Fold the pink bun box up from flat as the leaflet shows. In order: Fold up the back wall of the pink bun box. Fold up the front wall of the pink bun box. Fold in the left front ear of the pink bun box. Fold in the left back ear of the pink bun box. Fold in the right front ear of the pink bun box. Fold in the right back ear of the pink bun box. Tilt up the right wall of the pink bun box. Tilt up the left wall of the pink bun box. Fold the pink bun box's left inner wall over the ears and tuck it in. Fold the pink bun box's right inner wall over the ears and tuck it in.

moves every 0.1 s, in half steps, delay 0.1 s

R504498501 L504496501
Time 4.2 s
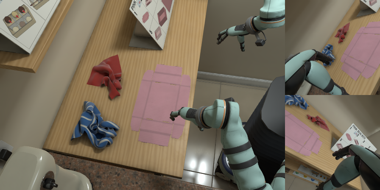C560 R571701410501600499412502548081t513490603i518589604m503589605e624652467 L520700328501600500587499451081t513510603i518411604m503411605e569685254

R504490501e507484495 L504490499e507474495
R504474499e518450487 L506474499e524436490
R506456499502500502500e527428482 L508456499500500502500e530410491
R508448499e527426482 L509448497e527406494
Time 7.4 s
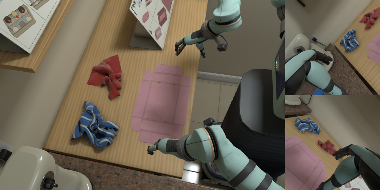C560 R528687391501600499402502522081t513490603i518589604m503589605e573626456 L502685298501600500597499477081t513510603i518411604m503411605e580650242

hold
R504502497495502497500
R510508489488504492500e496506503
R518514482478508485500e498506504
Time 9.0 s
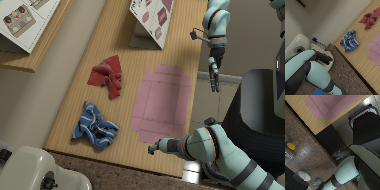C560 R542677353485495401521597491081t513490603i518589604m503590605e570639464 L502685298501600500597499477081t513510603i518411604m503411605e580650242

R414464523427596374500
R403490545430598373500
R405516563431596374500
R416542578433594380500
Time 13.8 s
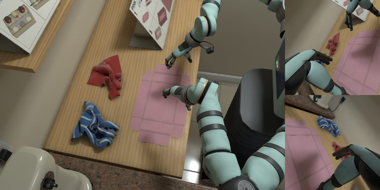C560 R520720405502600500403502477081t513490603i518589604m503590605e573662478 L514709354501600499577499437081t513510603i518411604m503411605e542659264

hold
hold
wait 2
L502494501
hold
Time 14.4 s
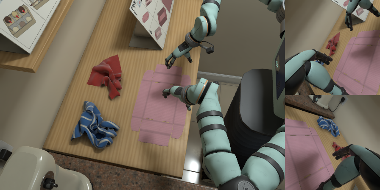C560 R520720405502600500403502477081t513490603i518589604m503590605e573662478 L514708353501600500577499437081t513510603i518411604m503411605e542659264

L504496500
hold
hold
E499500
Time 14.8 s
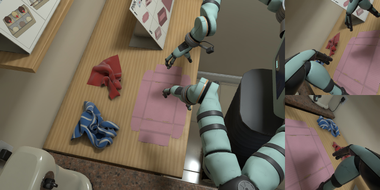C560 R520720405502600500403502477081t513490603i518589604m503590605e573662478 L514708353501600500577499437081t513510603i518411604m503411605e542659264

E486501
E458504
E425507
E401510
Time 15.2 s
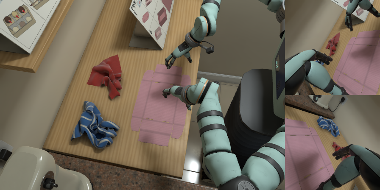C560 R520720405502600500403502477081t513490603i518589604m503590605e573662478 L514708353501600500577499437081t513510603i518411604m503411605e542659264

E395510
E409509
E441506
hold
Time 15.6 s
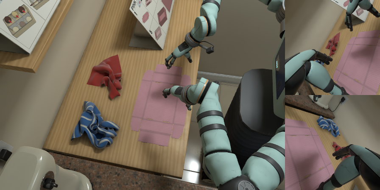C560 R520720405502600500403502477081t513490603i518589604m503590605e573662478 L514708353501600500577499437081t513510603i518411604m503411605e542659264

hold
hold
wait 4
Li499500500m500504500
Li498500500m500524497
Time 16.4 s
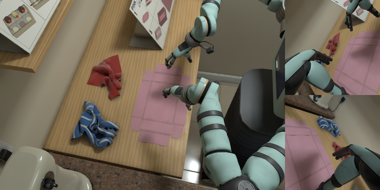C560 R520720405502600500403502477081t513490603i518589604m503590605e573662478 L514708353501600500577499437081t513510603i518411604m503411605e542659264

Li496500500m501545480
Li496500500m501546466
Lm501529462
Lm500510478
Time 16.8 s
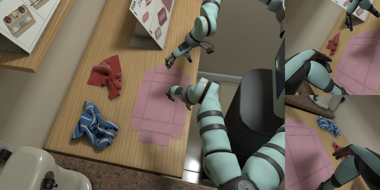C560 R520720405502600500403502477081t513490603i518589604m503590605e573662478 L514708353501600500577499437066t513510603i515411604m504453588e542659264

hold
Lm501500495
R502498500 L500498502t500498501i500502501
R495506495500492500500 L491504505t500493501i500507499
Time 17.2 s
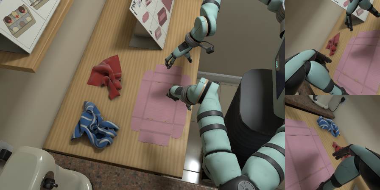C560 R520720405502600500403502477081t513490603i518589604m503590605e573662478 L514708353501600500577499437060t513510603i513412604m505463565e542659264

R484516490500484500500 L477510511498498498500t500490498i500512494
R476526485500474500500 L462518520497494494500t500488494i500512490
R471534482500466500500 L449526525497492494500i500511488
R471538482500464502500 L445532526495492495500i500510491
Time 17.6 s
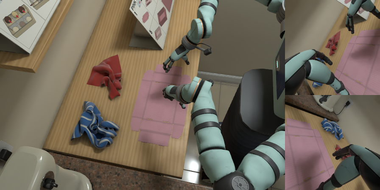C560 R517724403502600500406502466081t513490603i518589604m503590605e571666477 L509711356503600499579497438045t512502602i513425600m506463562e539661268

R471538480498462502500 L449534525495492497500t497502492i501510496
R473538482498462500500 L451534525497492496500i501509499
R477538483500462500500 L453536525497492496500t499501488i501505500
R480540485500462502500 L455538525498492498500t499494492i500505500
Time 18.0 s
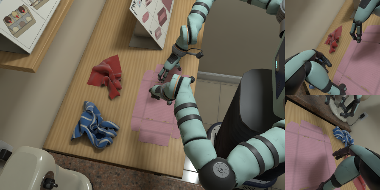C560 R510733399502600501420502440081t513490603i518589604m503590605e567673474 L497719361508600496582491443030t514493599i514437592m506463562e532666277

R480542487498464502500 L455540523498492498500t500489495i500504500
R482542488498464500500 L456542520497494496500t501490497
R484540490500462502500 L456544520497494496500t501493499
R489542492500462502500 L458546520498494498500t500498500
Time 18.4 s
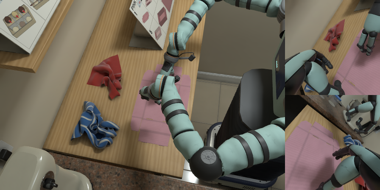C560 R505743396502600501440502420081t513490603i518589604m503590605e564681469 L486728366512599494584486448020t513485591i514443592m506463562e528672286

R491544491500462502500 L460548518498494498500t500499500
R491544493500462502500 L460548518498494498500t500497500
R493544495500464502500 L462550518498494498500t500498499i500501499
R497534496500478500500 L466554517498494498500t501496498i501505498m500500499
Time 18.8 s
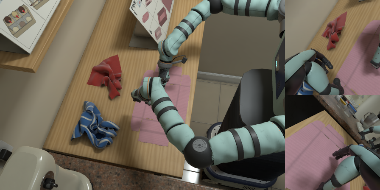C560 R502753394501600501465502406081t513490603i518589604m503590605e562692462 L477739370516598492586483452016t514482591i514443592m506463562e526679296

R502522498 L468554517498494498500t500498500i500501500m500501500
R504514499 L470556516498494498500t500496499i500503499m500500499
R504512501500500502500 L476558514498496500500t500499501i499497501m500500501
R502512502 L481548511498496500500
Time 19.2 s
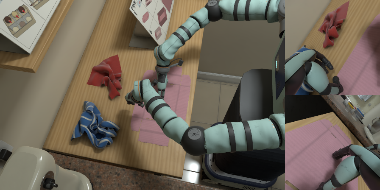C560 R501759394502600501474501403081t513490603i518589604m503590605e562698458 L469752374519598491587479456011t514478590i515446591m506463562e525687308

R502514500 L487536506
R502514500 L492520503t500501500i500499500
R502514500
Rm500499502 L498500498
